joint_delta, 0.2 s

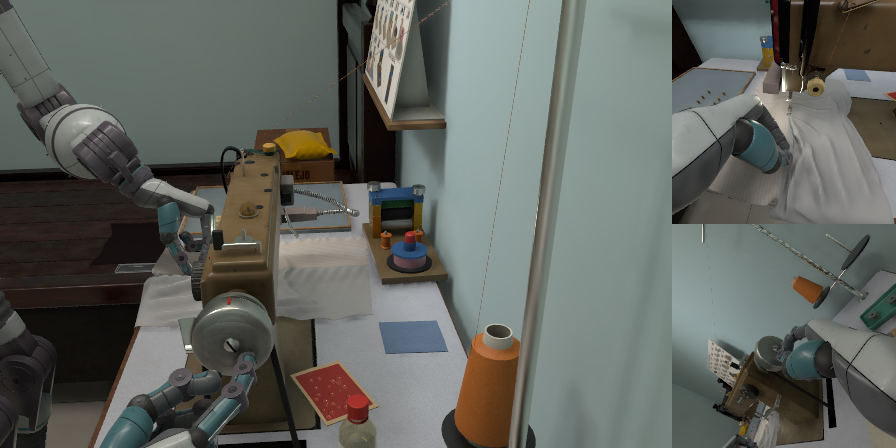R joints 22 19 37 62 101 -95 -4, 575 -465 139, -1 100 9, 100 1 1, 0, tips 44 96 117, 39 125 152, 7 50 81. L joints 13 30 -50 120 -11 -71 100, 466 6 19, 18 -46 -87, -87 -49 9, 0, tips 22 -46 153, 25 -68 154, 9 -54 91. Torso joints 557. Base. Camera 752 -983 547, -3 91 -41, 100 3 -2

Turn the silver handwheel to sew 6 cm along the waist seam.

R488500484575501482558501t500500500i495490502m500500500 L498503501498501506502500t499501500i499498501m500500500 B500500500
